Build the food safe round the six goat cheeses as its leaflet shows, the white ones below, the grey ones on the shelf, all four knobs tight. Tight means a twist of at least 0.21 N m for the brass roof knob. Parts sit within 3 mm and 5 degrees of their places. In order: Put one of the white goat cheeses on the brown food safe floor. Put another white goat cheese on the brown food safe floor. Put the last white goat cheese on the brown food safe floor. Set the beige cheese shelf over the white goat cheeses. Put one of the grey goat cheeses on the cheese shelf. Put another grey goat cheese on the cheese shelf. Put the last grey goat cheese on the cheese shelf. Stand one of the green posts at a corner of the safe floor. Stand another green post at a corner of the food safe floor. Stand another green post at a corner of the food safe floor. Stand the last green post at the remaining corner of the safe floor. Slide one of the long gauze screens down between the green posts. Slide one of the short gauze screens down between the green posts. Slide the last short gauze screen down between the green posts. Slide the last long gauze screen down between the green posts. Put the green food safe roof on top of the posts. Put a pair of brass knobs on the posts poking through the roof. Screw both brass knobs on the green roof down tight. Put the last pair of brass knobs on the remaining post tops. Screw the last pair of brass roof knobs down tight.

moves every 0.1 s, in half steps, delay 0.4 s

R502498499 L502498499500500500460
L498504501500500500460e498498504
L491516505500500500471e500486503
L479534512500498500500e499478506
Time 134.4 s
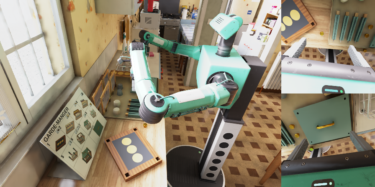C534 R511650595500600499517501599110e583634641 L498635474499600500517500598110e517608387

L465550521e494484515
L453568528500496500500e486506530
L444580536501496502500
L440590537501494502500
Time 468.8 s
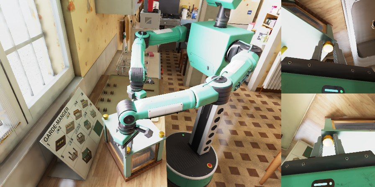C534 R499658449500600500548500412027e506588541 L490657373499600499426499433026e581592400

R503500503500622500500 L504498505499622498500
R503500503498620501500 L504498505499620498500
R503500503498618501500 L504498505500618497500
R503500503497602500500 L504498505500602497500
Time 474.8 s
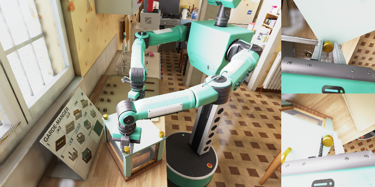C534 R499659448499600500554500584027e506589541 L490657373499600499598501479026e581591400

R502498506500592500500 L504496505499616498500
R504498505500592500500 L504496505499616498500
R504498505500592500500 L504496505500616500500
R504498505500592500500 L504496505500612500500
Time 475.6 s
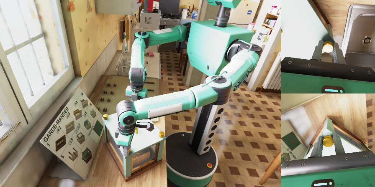C534 R499659449500600500591501459028e506588541 L490657373500600500460500408027e581592400

hold
hold
hold
hold
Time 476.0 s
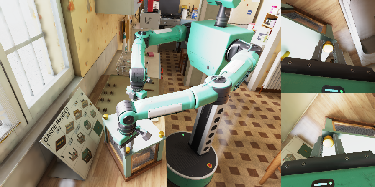C534 R499659449499600500576501435027e506588541 L490657373500600500431500428027e580592400

L504498505500524500500
L504498505500544500500
L504498505500536500500
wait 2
R503498503499502498515 L504496505500502500515
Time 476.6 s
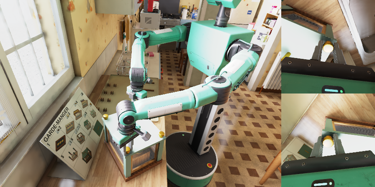C534 R500659449499600501575501434027e506588541 L490657373500600500423500436027e580592400

R503498503499502498513 L504496505500502500513
hold
hold
hold
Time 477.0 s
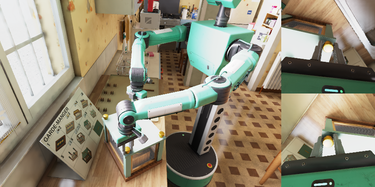C534 R500659449499600500575501434027e506588541 L490657373500600500417500444026e580592400

hold
R500496503
R500488503 L503490503
R504476505 L503478503
R509456514 L506460501
R513438525500500500531 L512440495500500500531
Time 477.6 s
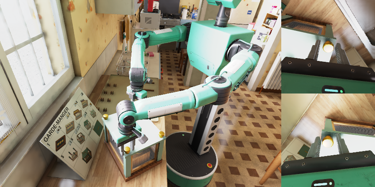C534 R500659449500600500575500434040e506588541 L490657373500600500417500445039e580592400

R523418543 L519420485
R534408560 L524408475
R537410568 L526408468
R537424568500500500500 L527418467
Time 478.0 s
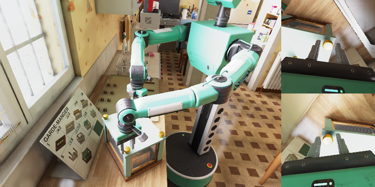C534 R500653450500600500575500434040e505584544 L490652373500600500416500445039e582588399

R530446553 L522442474
R519464536 L514462483
R510482518 L508482494
hold
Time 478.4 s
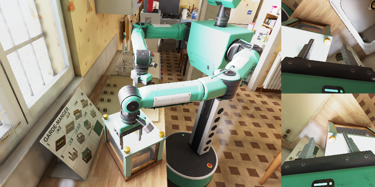C534 R506637460499600500575500434071e501575554 L494636367500600500416500445070e584582396

L504498505
hold
L504496505
hold
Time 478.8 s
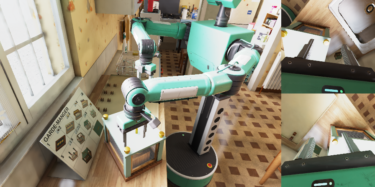C534 R510629468499600500575500434071e499571561 L497627363500600500416500445070e586578396

R503498503
hold
hold
hold
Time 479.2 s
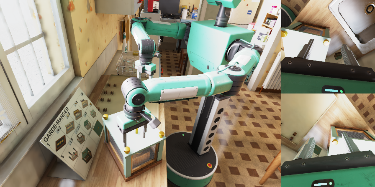C534 R510629468500600500575500434071e499571561 L497627363500600500416500445070e586577396

hold
hold
hold
hold
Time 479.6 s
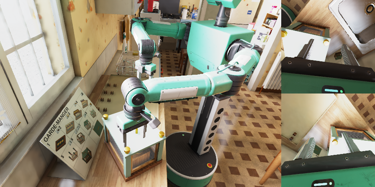C534 R511629468500600500575500434071e499571561 L497627363500600500416500445070e586578396

hold
hold
hold
hold
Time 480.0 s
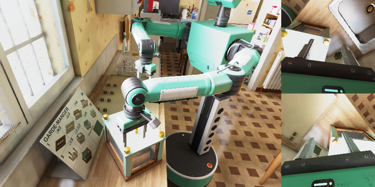C534 R511629468500600500575500434071e499571561 L497627363500600500416500445070e586578396

done
